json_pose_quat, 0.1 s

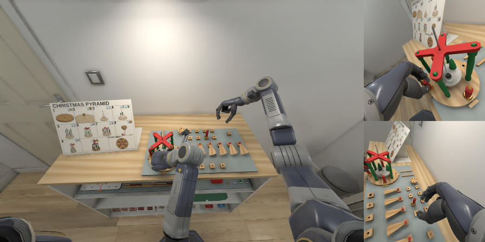R 614 -221 193, -26 22 -94, 65 76 0, 31, tips 15 24 125, 24 70 126, 6 70 126, -10 40 66, -21 39 60. L 411 90 89, 22 4 -98, -15 -99 -8, 5, tips 14 -36 124, 24 -56 125, 5 -56 125, -10 -43 56, -22 -41 51. Base. Camera 118 -1 623, 74 1 -67, 1 -100 0
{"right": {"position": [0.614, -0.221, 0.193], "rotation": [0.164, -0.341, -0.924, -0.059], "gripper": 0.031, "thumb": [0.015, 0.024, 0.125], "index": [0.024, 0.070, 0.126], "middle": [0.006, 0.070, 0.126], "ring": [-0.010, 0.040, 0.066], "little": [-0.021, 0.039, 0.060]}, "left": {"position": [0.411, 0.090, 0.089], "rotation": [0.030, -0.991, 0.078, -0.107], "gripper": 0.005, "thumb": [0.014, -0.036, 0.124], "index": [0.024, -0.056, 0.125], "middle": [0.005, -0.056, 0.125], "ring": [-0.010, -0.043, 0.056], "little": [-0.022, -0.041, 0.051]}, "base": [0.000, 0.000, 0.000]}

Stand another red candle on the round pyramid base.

{"left": {"position": [0.411, 0.090, 0.087], "gripper": 0.000, "thumb": [0.014, -0.046, 0.121], "index": [0.023, -0.053, 0.124], "middle": [0.005, -0.050, 0.122], "little": [-0.021, -0.041, 0.051]}}
